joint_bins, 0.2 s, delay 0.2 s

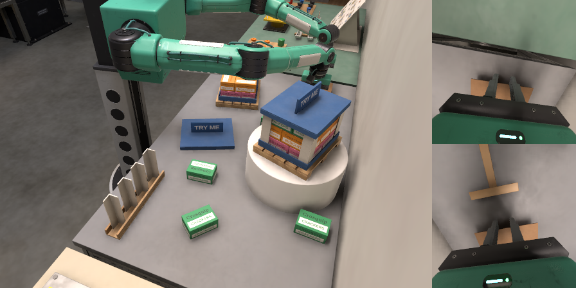R joints 89 -1 -105 51 -82 79 -28, 716 50 31, 0 -1 -100, -98 18 0, 26. L joints 86 29 -96 63 89 -82 -65, 748 240 34, 0 2 -100, 99 -17 0, 26. Torso joints 588. Base. Camera 557 -1145 778, -15 74 -66, 98 21 0

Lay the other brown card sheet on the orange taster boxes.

140 139 132 154 131 135 135 61 137 138 132 154 130 117 148 60 128 128 128 128
